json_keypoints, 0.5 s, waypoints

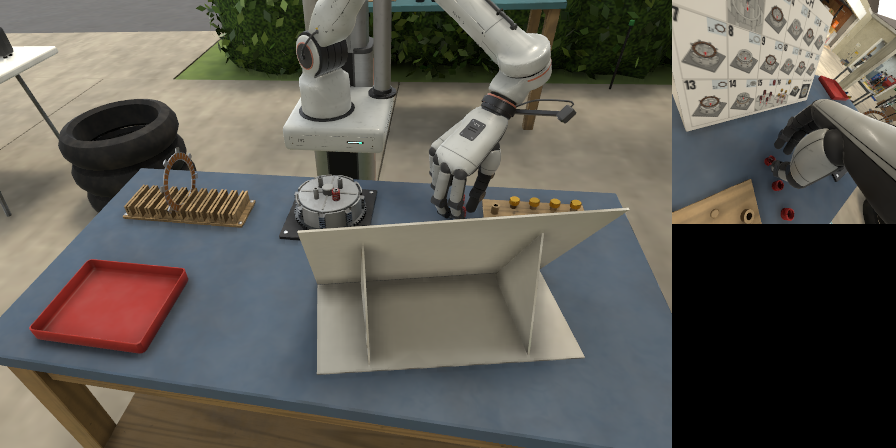R 552 393 61, 0 -1 -100, 70 -71 0, 22, tips 22 45 177, 34 88 178, 9 88 178, -14 58 93, -31 55 85. Base. Camera 1304 316 636, -75 -19 -64, -19 98 -7
{"arm": {"points": [552.2, 393.8, 181.3, 537.6, 408.0, 61.2, 566.9, 378.5, 61.4], "thumb": [21.6, 45.2, 176.6], "index": [33.6, 87.9, 177.9], "middle": [8.5, 88.4, 178.2], "ring": [-13.9, 57.5, 93.3], "little": [-30.5, 55.0, 84.9]}, "base": [0.0, 0.0, 0.000]}

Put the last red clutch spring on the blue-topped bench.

{"arm": {"points": [551.7, 216.2, 248.7, 537.1, 230.4, 128.6, 566.4, 200.9, 128.8], "thumb": [21.0, 45.4, 176.8], "middle": [8.5, 88.3, 178.3], "ring": [-13.9, 57.6, 92.7], "little": [-30.3, 55.5, 84.6]}}
